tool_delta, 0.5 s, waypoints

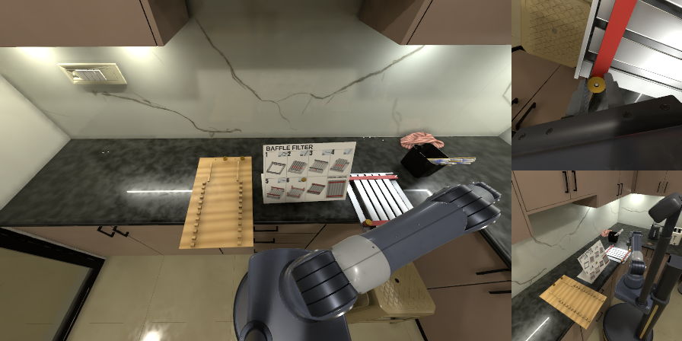R 766 733 301, 0 100 0, -60 0 80, 26. Base. Head 0 52. Camera 787, 0 78 62, 100 0 0

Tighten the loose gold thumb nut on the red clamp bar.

R500499498500500500515 B500500500 E500500
